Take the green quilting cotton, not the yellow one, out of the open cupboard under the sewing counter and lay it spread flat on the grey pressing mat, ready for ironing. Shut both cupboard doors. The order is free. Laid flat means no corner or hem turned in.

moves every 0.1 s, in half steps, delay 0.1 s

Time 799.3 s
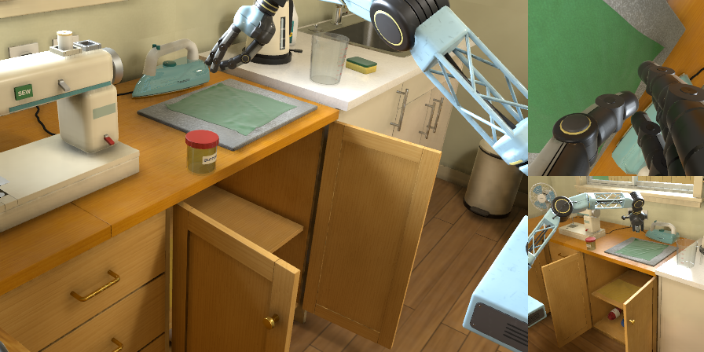C528 R485623627453588501412453502062t500479687i530550690m500565689r470550690e574557525

Rt500450488m500520492
Rt500481493i500514494m500506497r500514494
Rt500487494m500502498
R504500501m500500499
R529500503500498498500m500501499
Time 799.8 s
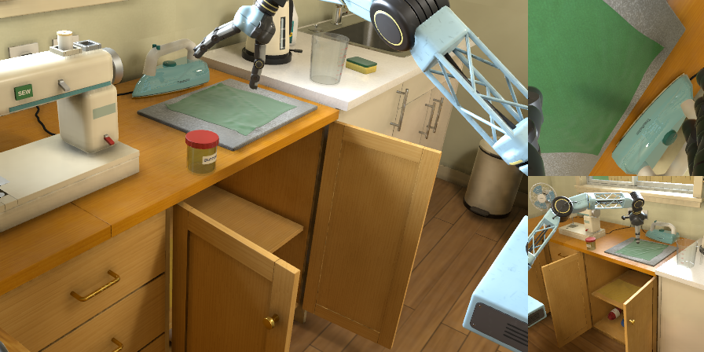C528 R485623627453588501412453502152t500409677i530589679m500592678r470589679e574557525

R558500507499496496500t500498499m500499500
R589500510501494496500
R609500513501492494500t500501500
R620500513501492494500
R620502515501492494500
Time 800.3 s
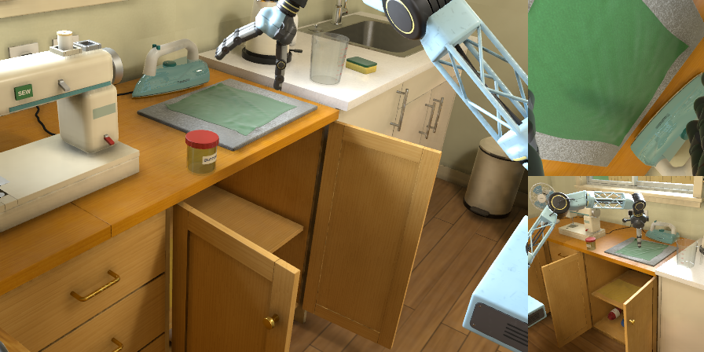C528 R507623629456590500410456497152t500406676i530591678m500591678r470591678e582547523

R620502515501492492500t500501500m500499500
R620502517499492492500
R620502517499490492500e541476514
R620502515501490492500e541476514
R618504515501492492500e538480512
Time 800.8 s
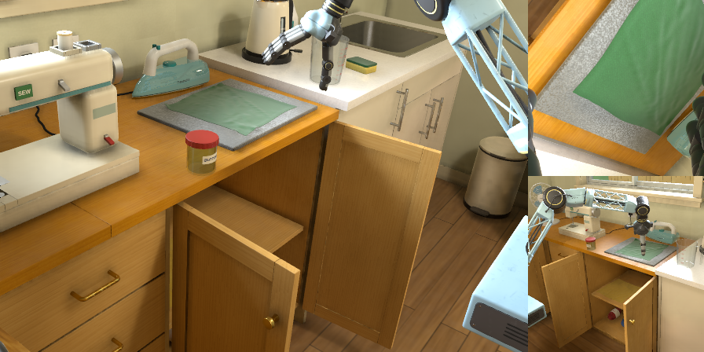C528 R539624633460592497409460489152t500408676i530591678m500590678r470591678e593539524

R620508515501492492500
R620512515501492492500
R618514513499492492500
R616518514499490492500
R616522516501492492500
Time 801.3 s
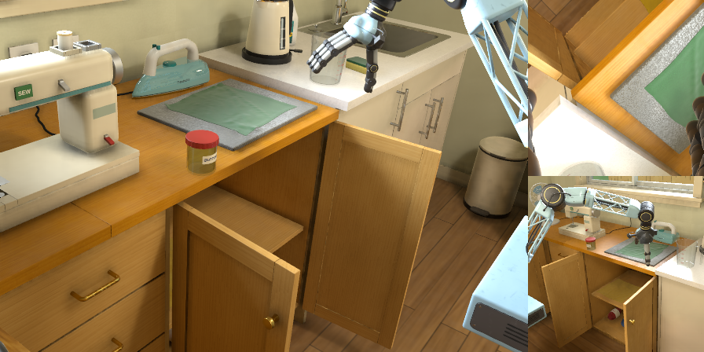C528 R572627637466594495408466481152t500408676i530591678m500590678r470591678e603535529

R616526516501492492500
R616530514501492492500
R616532516501492494500
R614530514501492494500
R614530514501492492500
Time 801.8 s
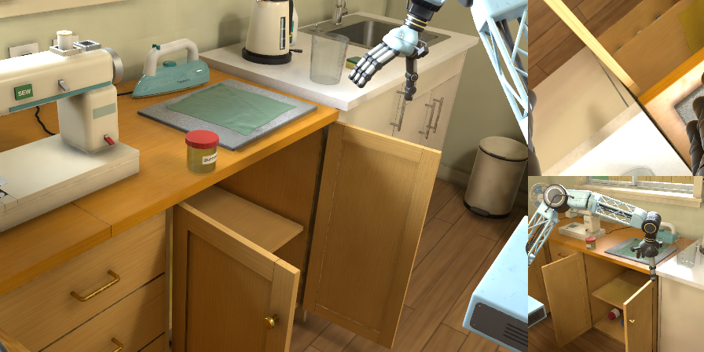C528 R604634641472596493408471473152t500408676i530591678m500590678r470591678e610536536

R614532514501492492500e534508533
R613532512501492494500
R611536512501492494500
R597550513501494494500
R583568511501494494500
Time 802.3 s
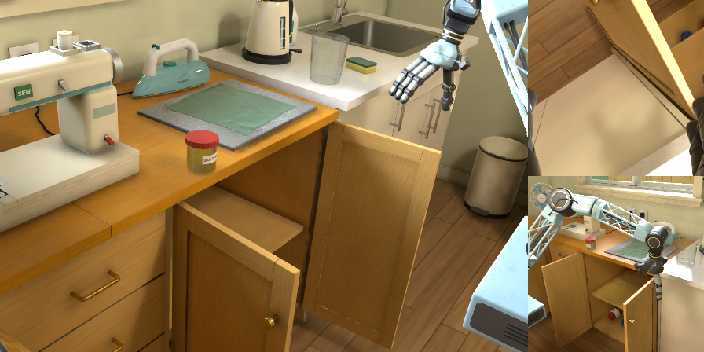C528 R634644645478597492409476465152t500408676i530591678m500590678r470591678e619540547

R558584507
R533592503501498496500
R514596502
R504598499e497536533
R500598500
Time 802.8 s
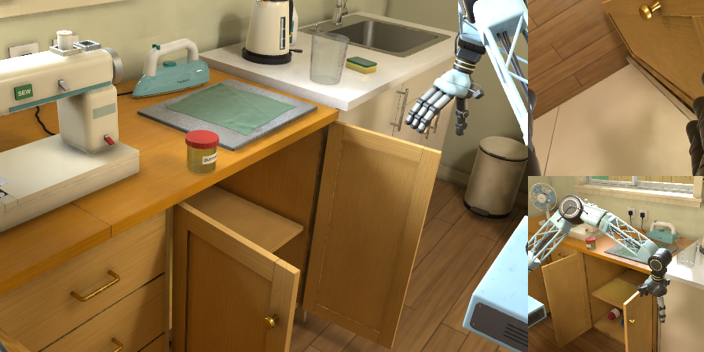C528 R646668646480598492410479463152t500408676i530591678m500590678r470591678e620550557

R500588500
R498554500
R500518500
R500498498
hold
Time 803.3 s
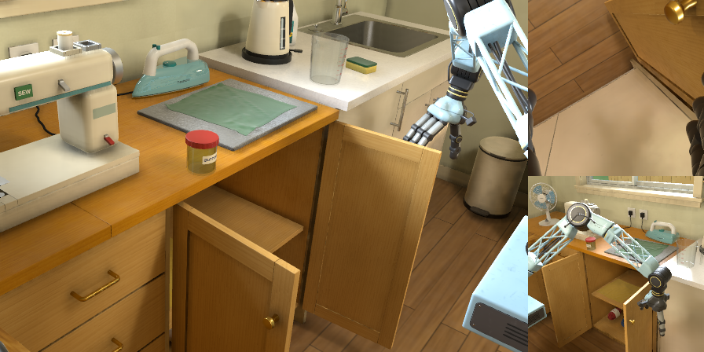C528 R646684646481598492409479463152t500408676i530591678m500590678r470591678e619556562

hold
hold
R500498500
hold
R498498500
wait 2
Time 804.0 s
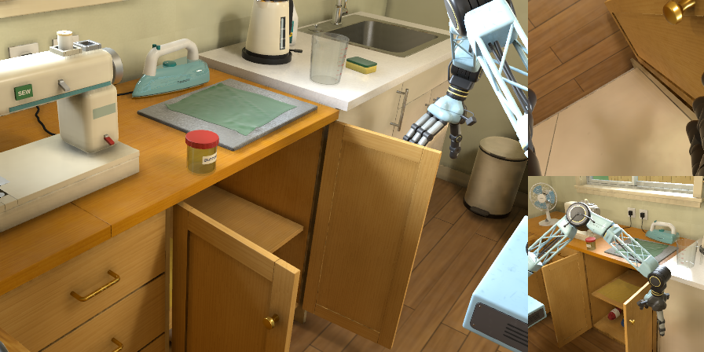C528 R646683646481598492409479463152t500408676i530591678m500590678r470591678e619555561

hold
R491524479500504500500
R479544457500508500500
R470534438500512500500
R464510427500514500500
R459498420500516500500
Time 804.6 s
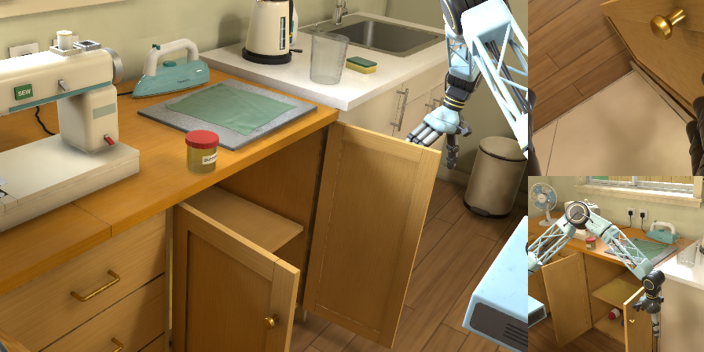C528 R641690636480598494407479470152t500408676i530589679m500590678r470591678e613551556

R455500420500516500500e479454445
R453500425498518500500
R450498427498520500500
R444500430500520500500
R440500433500522500500
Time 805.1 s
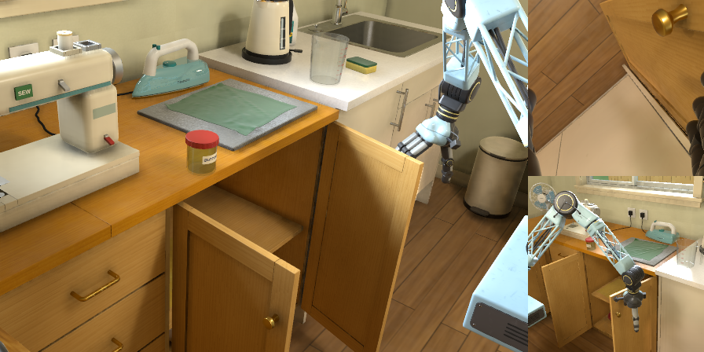C528 R628690615479598497403479487152t500408676i530590678m500590678r470591678e607540540

R437500437498522500500
R432500440498522500500
R427498447498522500500
R423498452500522500500
R420500458500524500500e473486448
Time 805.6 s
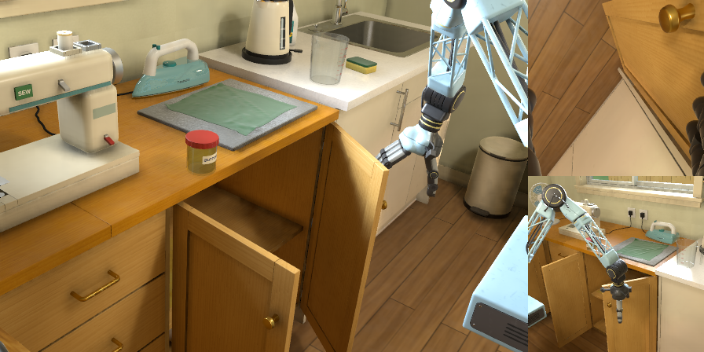C528 R609689599479598502403479508152t500408676i530590678m500590678r470591678e598535524

R419500463500524500500e474490450
R416498471500522502500e468498451
R413500476498522502500e462504452
R416500481498522500500e462508455
R421500489500522500500e463510459
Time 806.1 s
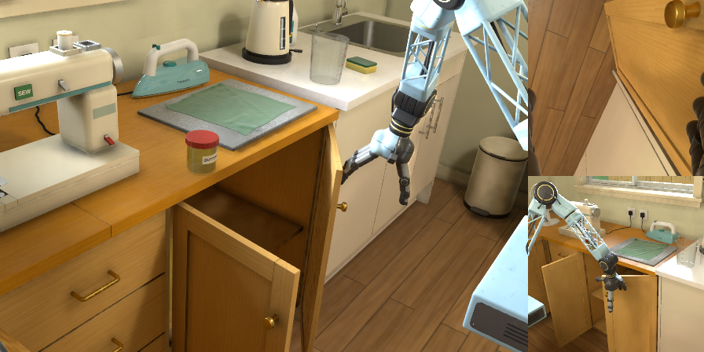C528 R587689591480598506407479530152t500408676i530590678m500590678r470591678e589535510

R428498493500520502500
R435500496500516502500
R443500499500514500500
R450498502500514500500
R456498505500512502500
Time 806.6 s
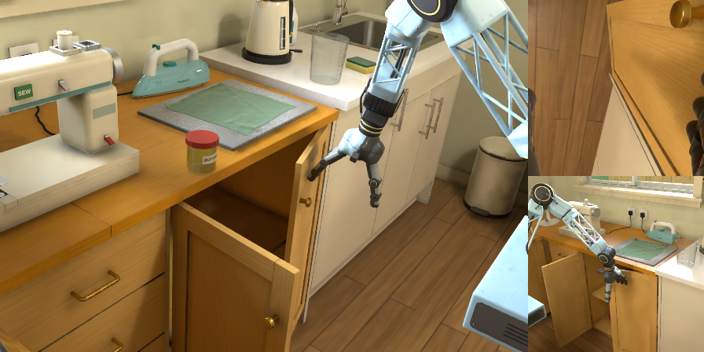C528 R569689589482598509414480546152t500408676i530590678m500590678r470591678e579539502

R461500506500510502500
R464500506500510500500
R468500505502510500500
R472500505502510500500
R475498506500508502500
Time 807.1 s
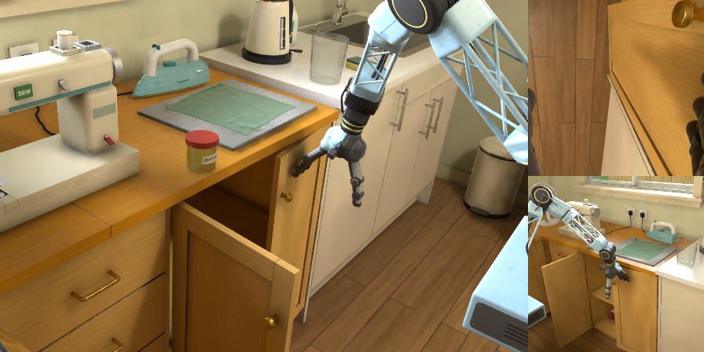C528 R559689591483598511419479555152t500408676i530590678m500590678r470591678e573543498

R479500506500506502500
R484502503500504500500
hold
hold
R502498502
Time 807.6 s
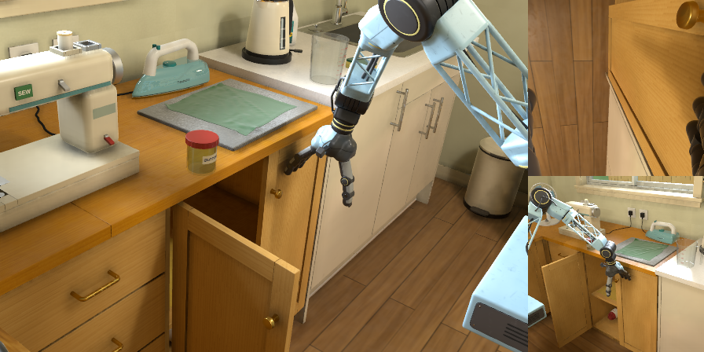C528 R555689592483598512421479558152t500408676i530590678m500590678r470591678e571545497

hold
Re507494505
Re521484515
Re532476525
Re537474528
